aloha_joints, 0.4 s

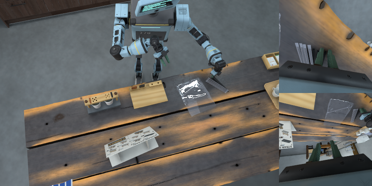R joints 105 8 -67 110 58 -85 51, 446 117 1171, 50 49 -71, -70 71 0, 32. L joints 17 42 22 82 39 -96 17, 341 614 773, 0 0 -100, -63 77 0, 14. Torso joints 471. Base. Camera 1390 -88 2741, -40 0 -92, -1 100 0
[0.291, 0.726, 0.381, 1.425, 0.680, -1.684, 0.301, 0.13, 1.826, 0.135, -1.175, 1.912, 1.017, -1.489, 0.897, 0.29, 0.471, 0.000, 0.000, 0.000]

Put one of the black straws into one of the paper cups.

[0.307, 0.731, 0.372, 1.404, 0.678, -1.679, 0.295, 0.00, 1.825, 0.135, -1.176, 1.912, 1.017, -1.489, 0.897, 0.29, 0.471, 0.000, 0.000, 0.000]
